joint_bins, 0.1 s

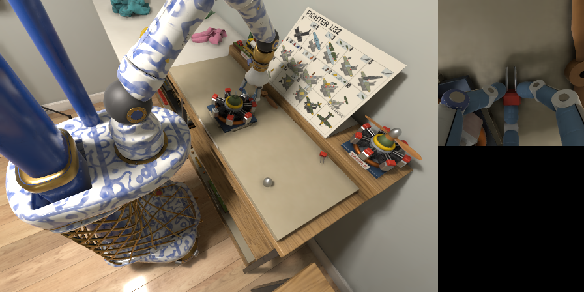R joints -6 37 5 98 -4 46 56, 541 80 875, 0 0 -100, 72 -69 0, 18, tips 0 -16 146, 15 8 146, -16 9 146. Torso joints 518. Base. Camera 36 -443 1451, 36 49 -80, 88 -47 10

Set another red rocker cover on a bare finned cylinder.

128 126 128 128 128 130 128 6 128 128 128 128 128 128 128 127 128 128 128 128 128
